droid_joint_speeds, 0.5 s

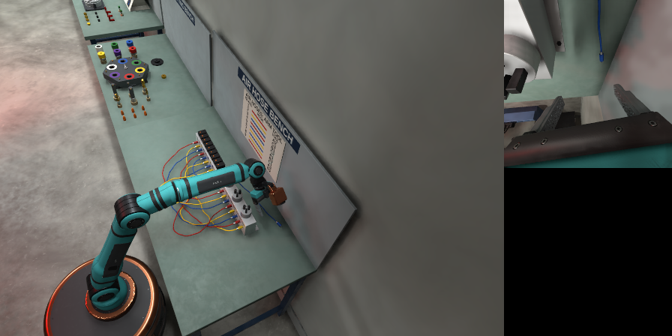R joints 12 21 72 -34 78 78, 859 -296 159, 4 -57 -82, 100 7 0, 92. Base. Camera 204 -811 1450, 45 45 -77, 78 -62 9

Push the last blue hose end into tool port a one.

[0.04, 0.13, 0.05, -0.03, -0.07, 0.23, 0.16, 0.000, 0.000, 0.000]
